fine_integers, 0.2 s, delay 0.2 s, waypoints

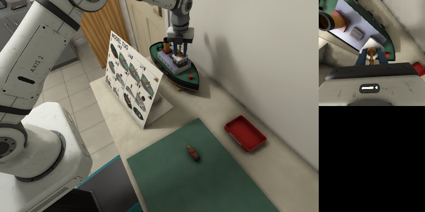R 741 101 178, 0 0 -100, 61 -79 0, 33. Base. Camera 307 -386 675, 28 50 -82, 79 -60 -10
74127,10069,17823,-29700,-10169,-62,3277,0,0,0

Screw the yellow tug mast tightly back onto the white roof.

74193,10066,17798,-29691,-10207,-32,3277,13,-3,1
